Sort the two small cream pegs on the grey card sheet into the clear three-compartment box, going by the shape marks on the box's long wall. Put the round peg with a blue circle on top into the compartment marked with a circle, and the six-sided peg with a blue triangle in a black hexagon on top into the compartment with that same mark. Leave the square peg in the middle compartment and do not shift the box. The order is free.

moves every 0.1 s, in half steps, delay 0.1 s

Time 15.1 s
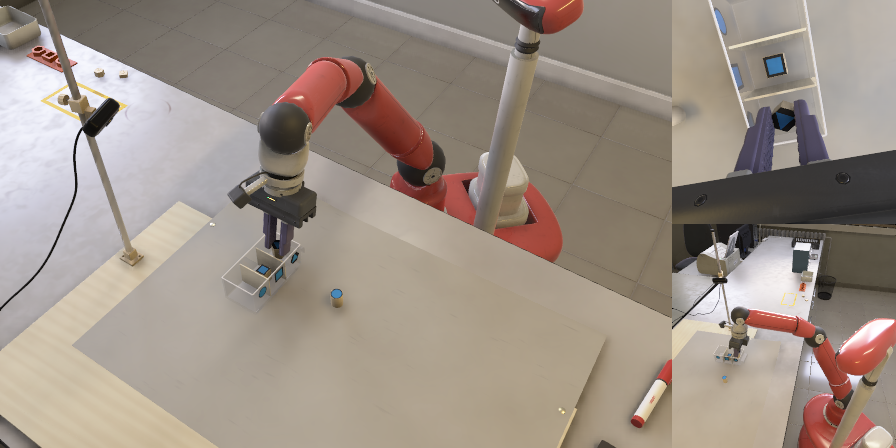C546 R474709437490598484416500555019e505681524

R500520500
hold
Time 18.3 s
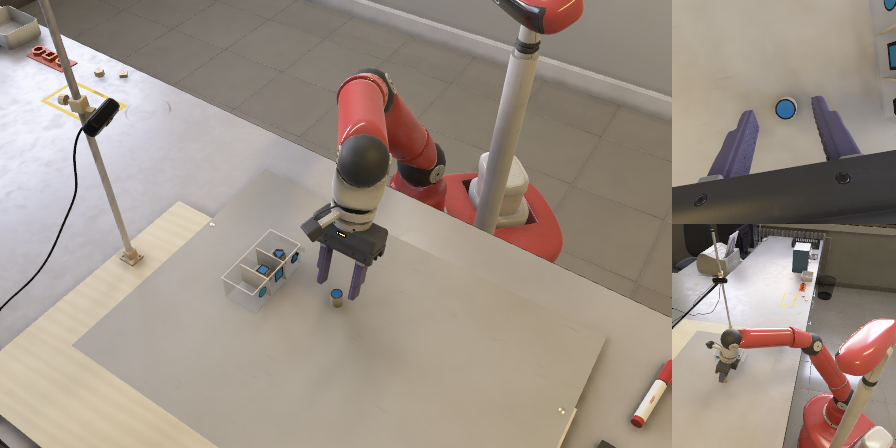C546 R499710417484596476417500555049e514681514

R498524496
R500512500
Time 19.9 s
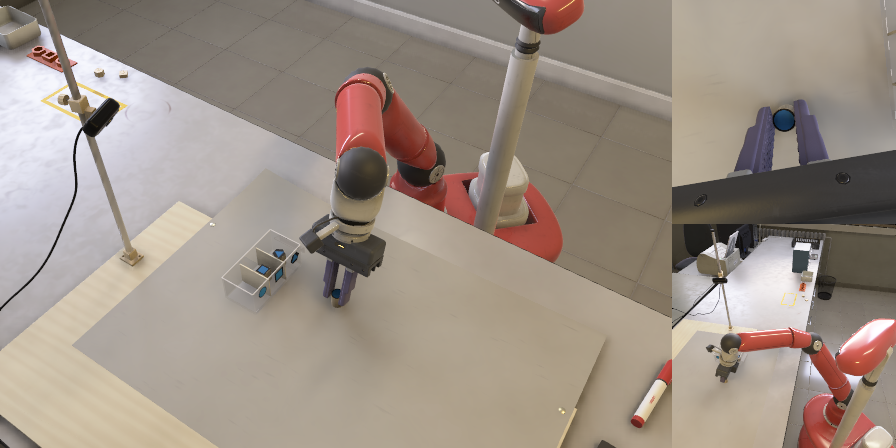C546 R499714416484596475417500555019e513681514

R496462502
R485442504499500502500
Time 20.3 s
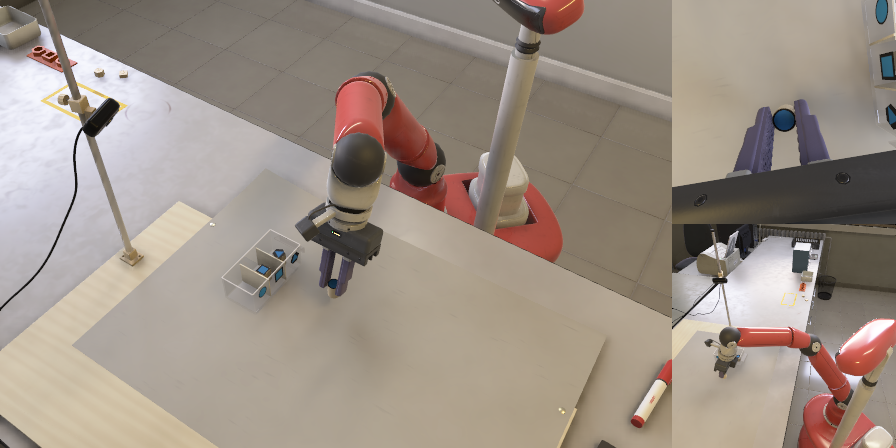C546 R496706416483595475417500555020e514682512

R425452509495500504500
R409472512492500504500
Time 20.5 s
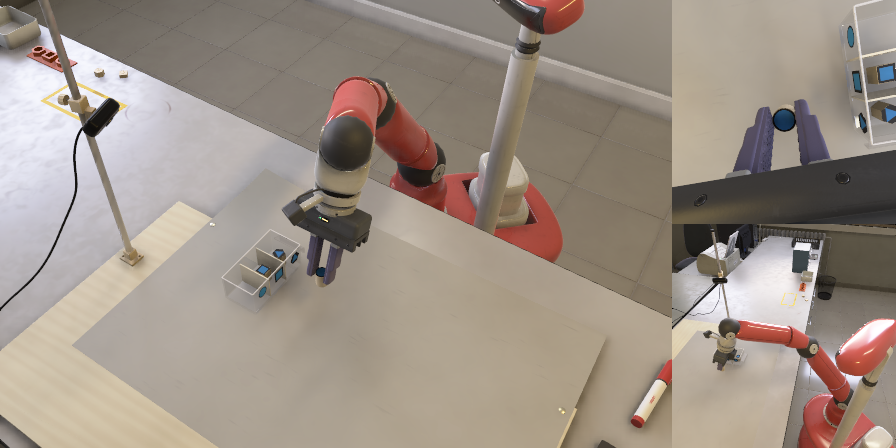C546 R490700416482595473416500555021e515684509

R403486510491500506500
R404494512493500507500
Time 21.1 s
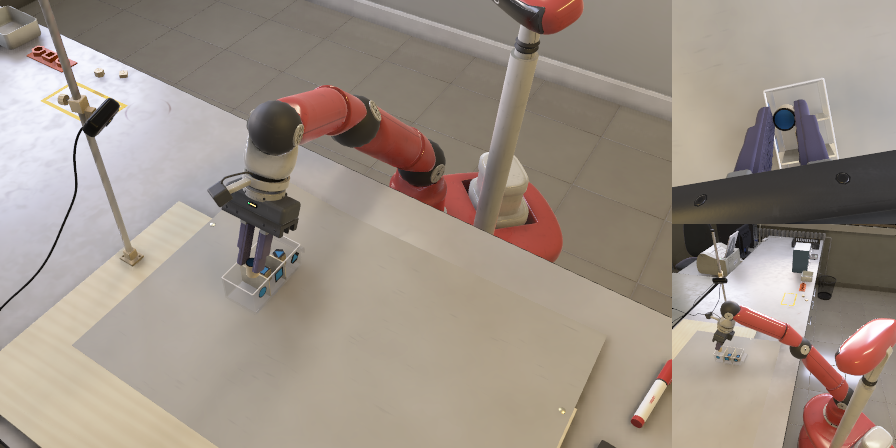C546 R464697419479592467416500555019e508690505

hold
hold
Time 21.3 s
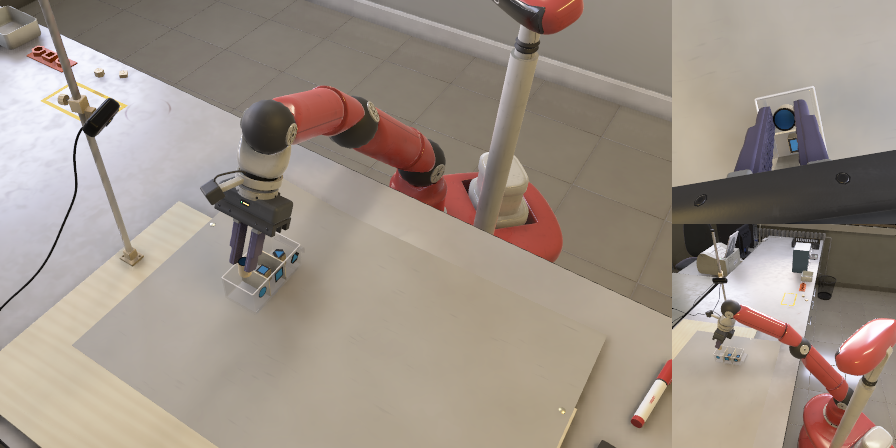C546 R462697419478592466417500555019e507691505

hold
R502510501501500498508
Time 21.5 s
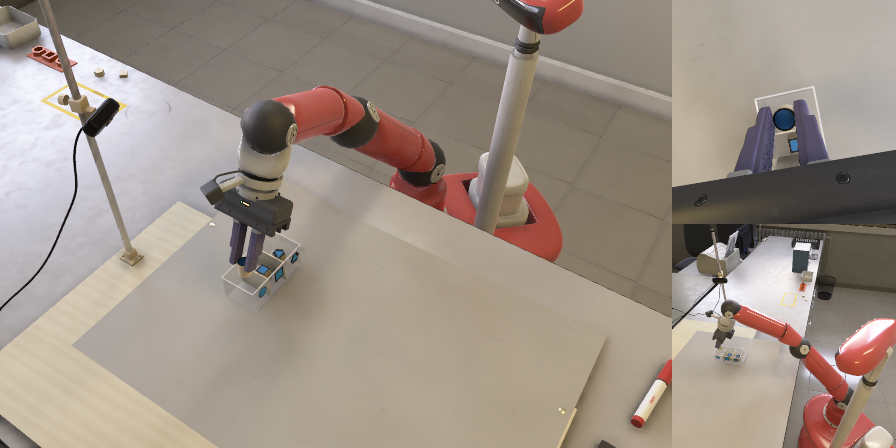C546 R462697419477592467417500555019e507691505

R499522502505500496500
R499532502506500495500
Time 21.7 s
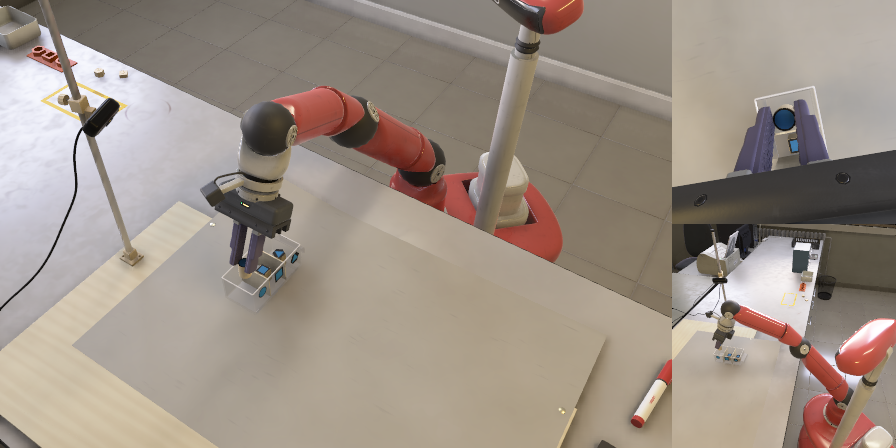C546 R462699419478592467417500555020e507691505

R500534500505500496500e483512500
R502532504505500496500e481508506
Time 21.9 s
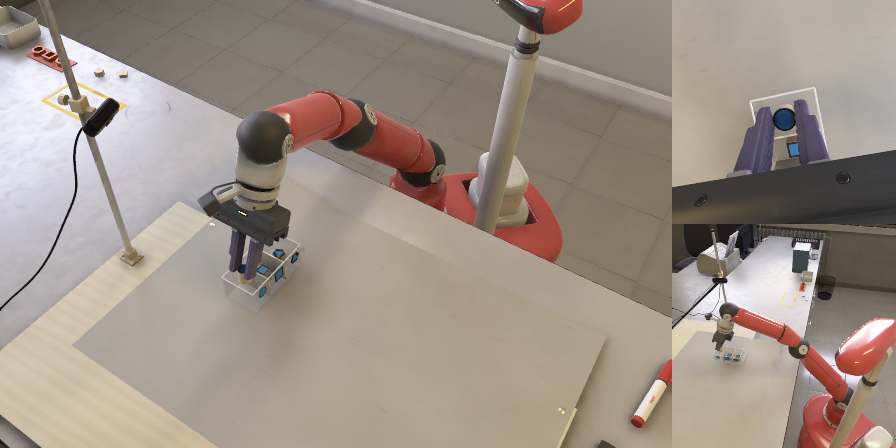C546 R461702419480593470417500555020e506692504

R502534504505500496500
R502532504505500496500
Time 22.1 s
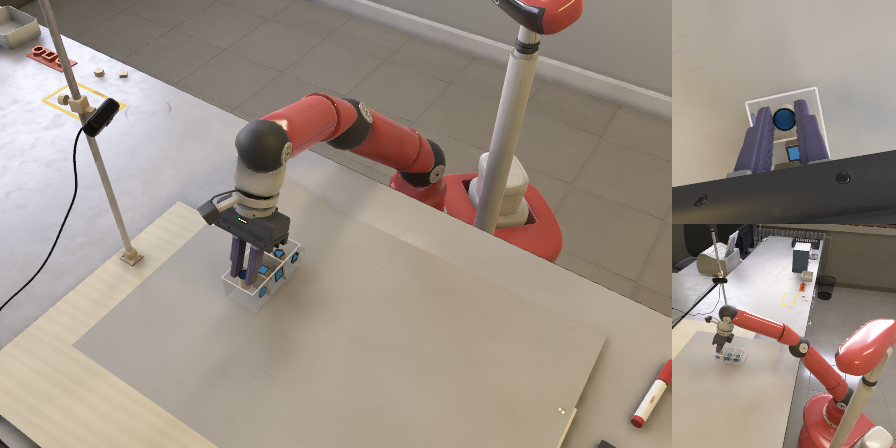C546 R461706419481594471417500555020e504693506

R502528501505500496500
R501524503505500496500
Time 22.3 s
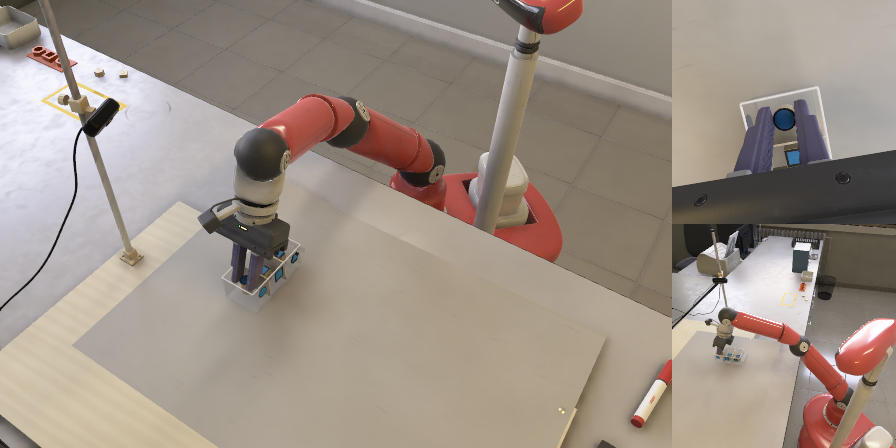C546 R461709419482595473417500555020e502693507

R502520501504500498500
R502512504
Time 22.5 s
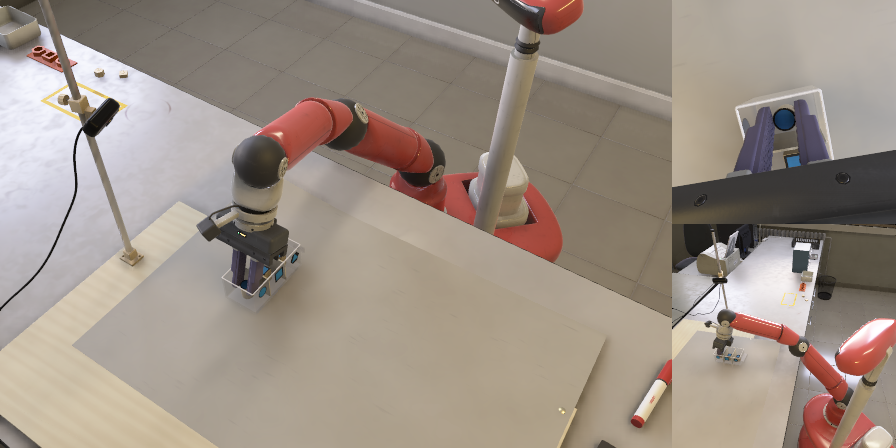C546 R461712419483595475417500555020e502693506

hold
hold
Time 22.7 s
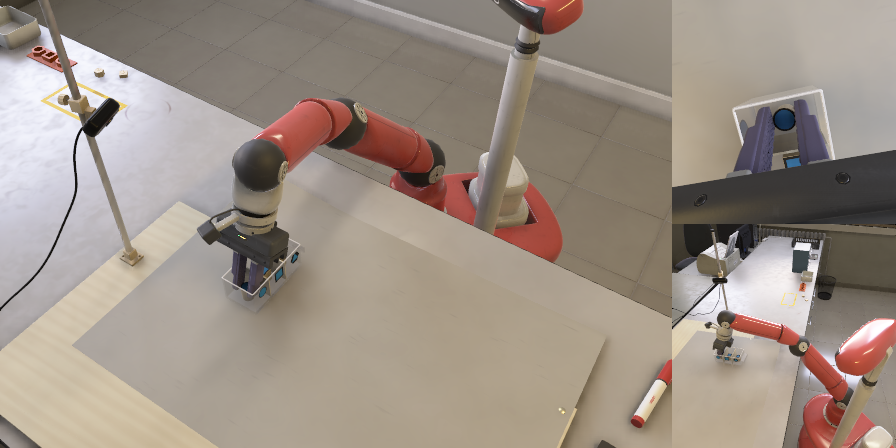C546 R461713419483595475417500555020e501693507

hold
hold
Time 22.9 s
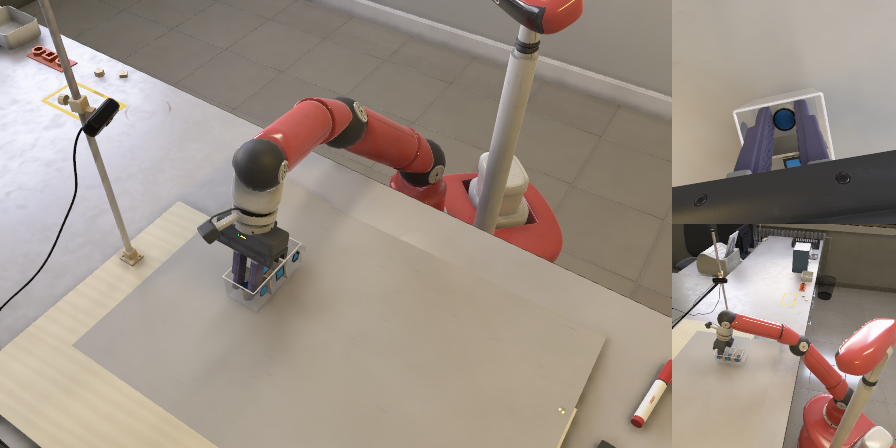C546 R461713419483595475417500555020e501693507

hold
hold
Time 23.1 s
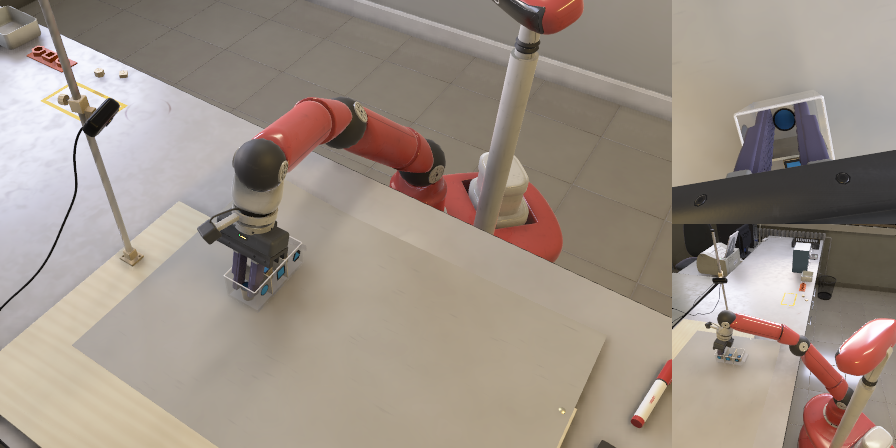C546 R461713419483595475417500555020e501693507

R502500501500500500514
R502498501500500500505
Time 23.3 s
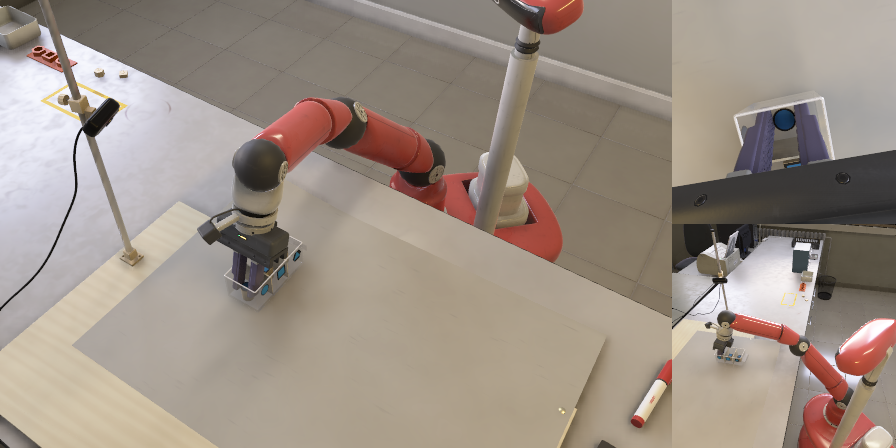C546 R461713419483595475417500555020e501693507

hold
R501496503500500500497
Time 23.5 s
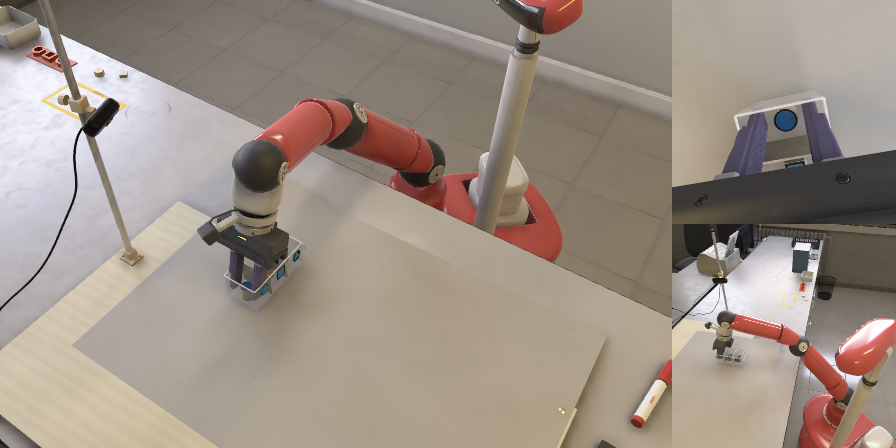C546 R461713419484596476417500555026e501693507

hold
R501498503500500500497
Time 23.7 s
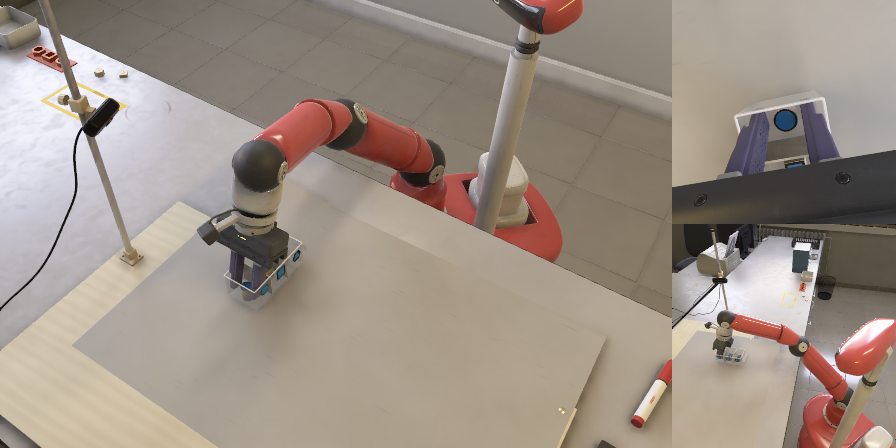C546 R461713419484596476417500555030e501694507

hold
hold
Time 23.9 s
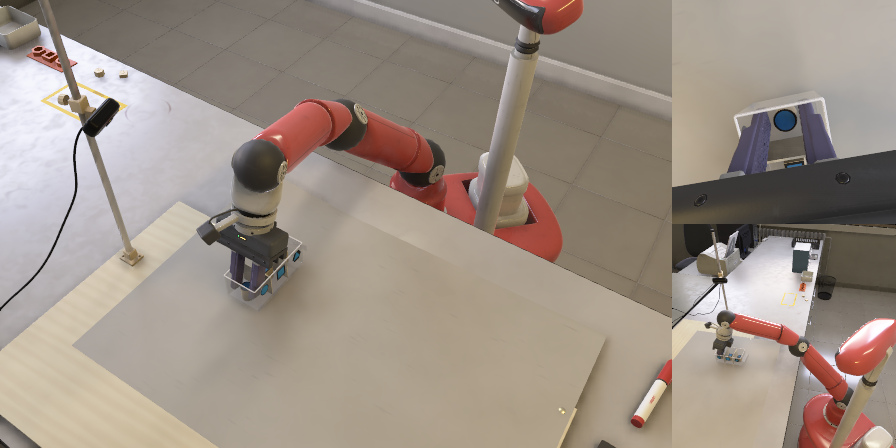C546 R461713419484596476417500555027e501694506

R503490502499500502500
R503476502496500502500
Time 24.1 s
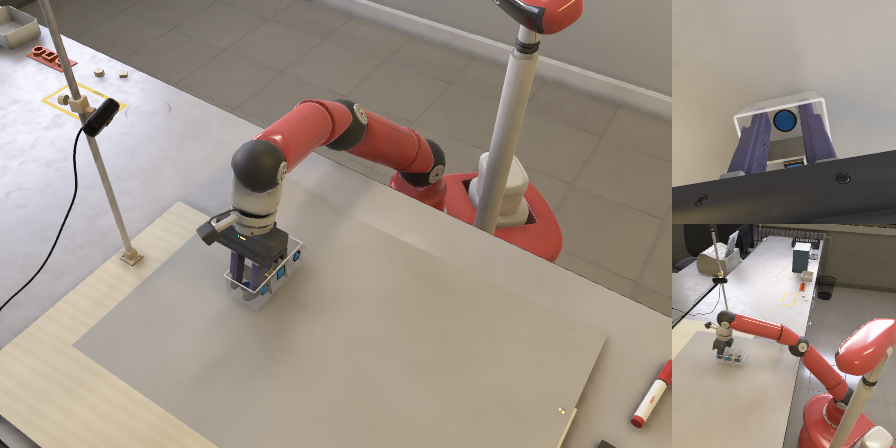C546 R461713419484596476417500555027e501694506

R503462502492500504500
R501452503491500506497
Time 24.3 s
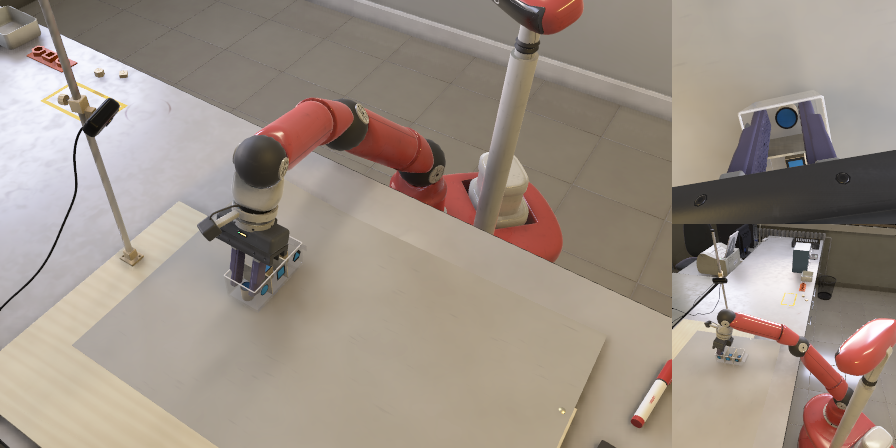C546 R461710419483595474417500555027e502693506

R501440503490500508500
R502430504486500510500
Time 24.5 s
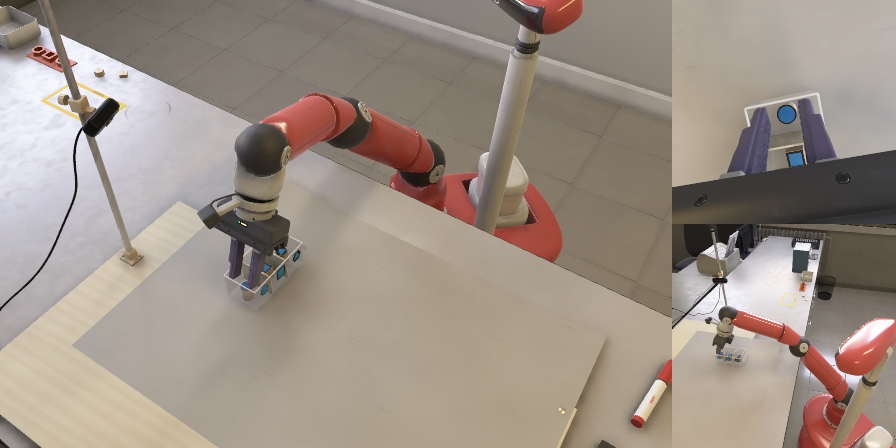C546 R461705419481594471417500555024e503692506

R510426514486500510540
R519424528490500508540
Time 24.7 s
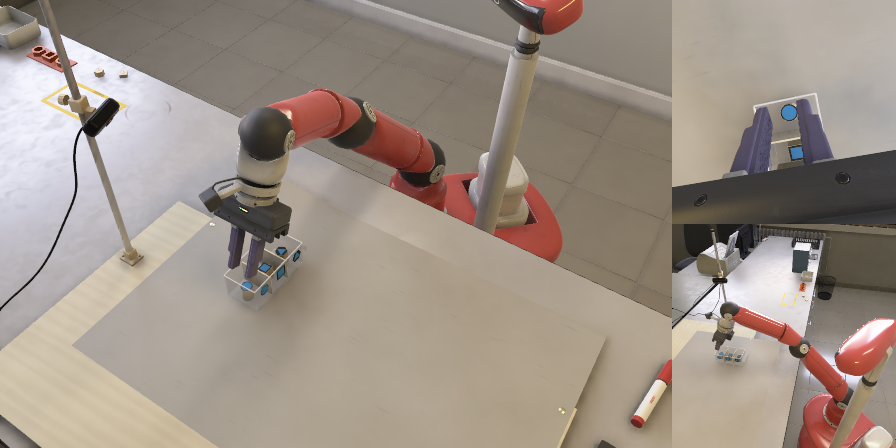C546 R461698419478591466417500555025e505692505

R529438542499500502540
R537458555509500494533
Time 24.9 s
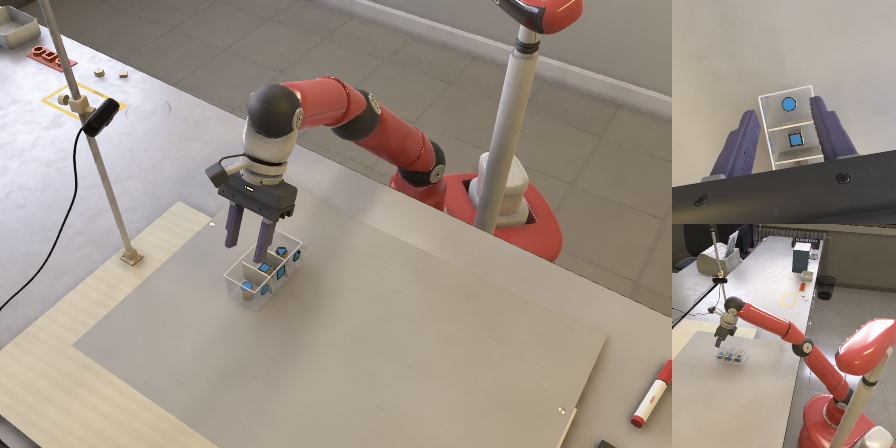C546 R464690422476590464417500555054e507689508

R538474558514500490500
R533486550514500490500
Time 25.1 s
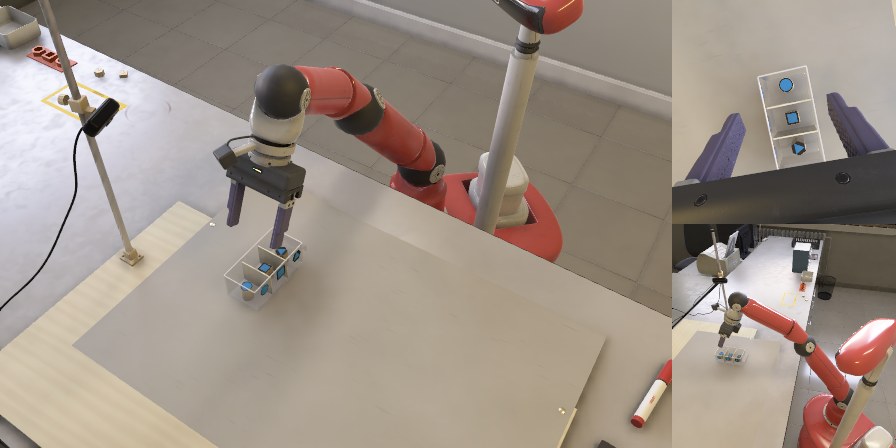C546 R467687428478592467417500555080e509687509

R522492535509500494500
R511496520
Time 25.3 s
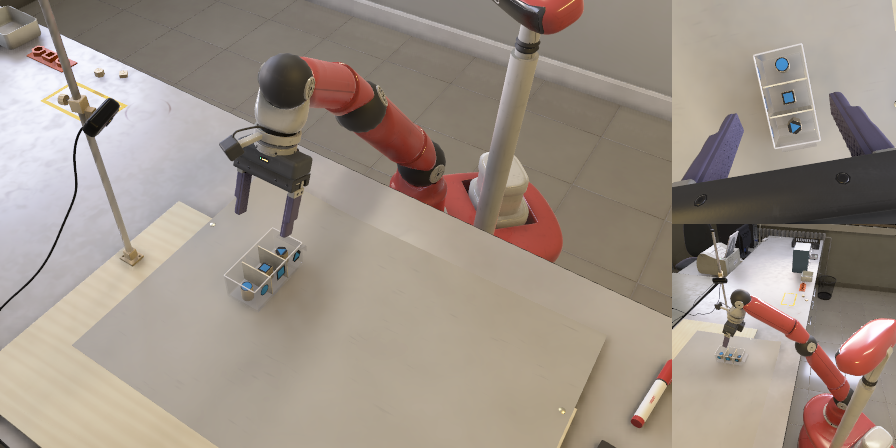C546 R470685432481594472417500555080e510685510

hold
hold
